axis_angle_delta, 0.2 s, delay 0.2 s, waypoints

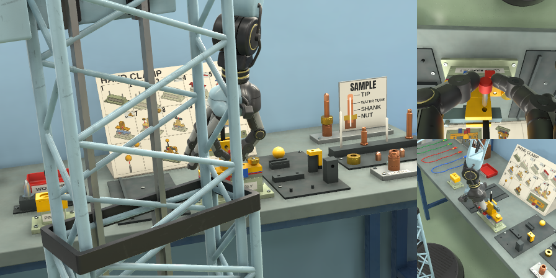R 189 -381 136, 18 -3 -98, 40 91 5, 13, tips 0 -21 175, 30 99 175, 0 16 178, -30 96 176. Camera -952 478 585, 79 -55 -28, -59 -81 -7

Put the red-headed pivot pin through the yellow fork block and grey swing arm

position: 0.9 -0.4 0.0; rotation: 0.72 -0.47 0.52 0.2; gripper: 0.0; thumb: 0.0 1.2 -0.5; index: 0.0 0.0 0.0; middle: 0.0 -2.1 -0.9; ring: 0.0 0.0 0.0
